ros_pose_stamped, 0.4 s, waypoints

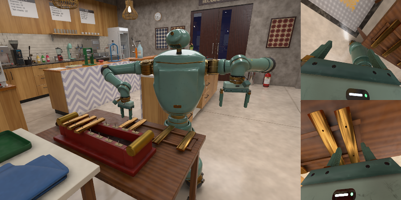R 338 -346 72, 0 -1 -100, -35 -94 1, 60. L 467 299 242, -1 -1 -100, 0 -100 1, 110. Base. Camera 1352 42 555, -93 -20 -32, -20 98 -3
right_pose: {position: {x: 0.3383, y: -0.3464, z: 0.0719}, orientation: {x: 0.984, y: -0.179, z: 0.001, w: 0.004}}
right_gripper: {position: 0.0597}
left_pose: {position: {x: 0.4672, y: 0.2993, z: 0.2420}, orientation: {x: 1.000, y: 0.000, z: -0.005, w: 0.003}}
left_gripper: {position: 0.1100}
base: {forward: 0.0000, left: 0.0000, turn_left: 0.000}

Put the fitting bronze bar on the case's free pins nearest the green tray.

right_pose: {position: {x: 0.3383, y: -0.3455, z: 0.0212}, orientation: {x: 0.985, y: -0.174, z: 0.000, w: 0.002}}
left_pose: {position: {x: 0.4674, y: 0.2994, z: 0.2420}, orientation: {x: 1.000, y: 0.000, z: -0.005, w: 0.002}}
